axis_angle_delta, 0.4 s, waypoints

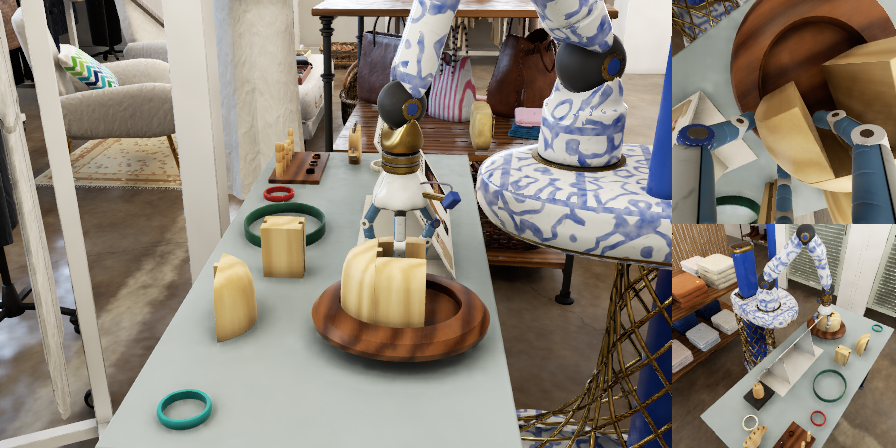R 336 233 111, -1 1 -100, 76 65 0, 69, tips 0 -42 146, 38 23 147, -36 21 146. Base. Camera 154 1281 631, 24 -88 -40, -97 -26 -1

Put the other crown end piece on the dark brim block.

position: 0.0 0.0 0.2; gripper: 8.1; thumb: 0.0 -0.6 0.1; index: 0.4 0.2 0.0; middle: -0.6 0.3 0.1
base: 0.0 0.0 0.0
